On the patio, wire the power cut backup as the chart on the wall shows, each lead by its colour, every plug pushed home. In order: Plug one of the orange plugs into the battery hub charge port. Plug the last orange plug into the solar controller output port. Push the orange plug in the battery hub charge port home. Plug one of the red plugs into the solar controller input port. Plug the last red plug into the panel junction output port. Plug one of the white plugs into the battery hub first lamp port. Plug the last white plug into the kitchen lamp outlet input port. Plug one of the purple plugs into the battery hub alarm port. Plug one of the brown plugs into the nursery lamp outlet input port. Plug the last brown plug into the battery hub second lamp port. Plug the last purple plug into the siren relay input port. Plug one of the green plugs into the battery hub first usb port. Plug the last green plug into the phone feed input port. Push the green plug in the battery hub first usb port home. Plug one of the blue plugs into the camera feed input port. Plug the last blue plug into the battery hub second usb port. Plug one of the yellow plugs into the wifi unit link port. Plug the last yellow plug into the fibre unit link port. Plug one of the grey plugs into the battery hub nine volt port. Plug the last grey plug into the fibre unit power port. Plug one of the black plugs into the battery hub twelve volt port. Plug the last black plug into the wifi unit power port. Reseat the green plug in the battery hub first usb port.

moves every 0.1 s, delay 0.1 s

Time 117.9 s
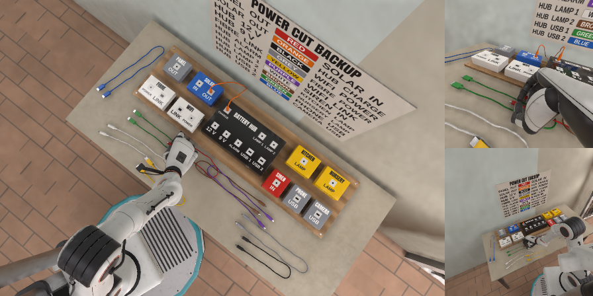C581 R444817305470591529556492583000t526555651i527579653m509562600r486557589l470557580e427669223

R500503499504500498500t499494503m500500503r500500503
R500503499503500498500m499500502r500500502l500499502
R500503499r500500501
R499503500
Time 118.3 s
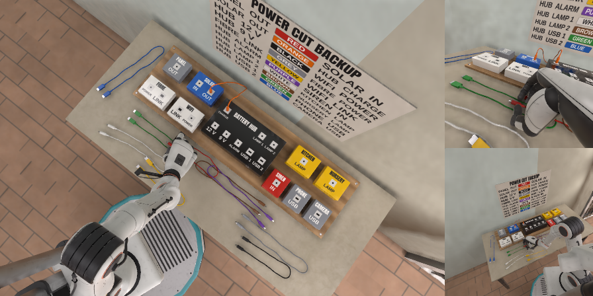C581 R444818305473590534555486582003t525549654i525585657m509561605r486557594l470556584e428670225

hold
hold
hold
R500502500t500499502
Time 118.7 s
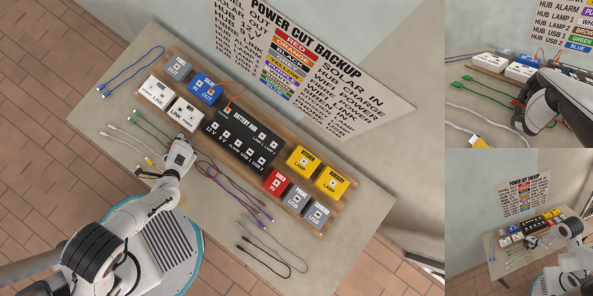C581 R444818305473590534555486582003t525549654i525585657m508561605r486557594l470555585e428671225

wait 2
Ri500499500
Rt500504500i501495500
hold
R500502500t500504500i500495500
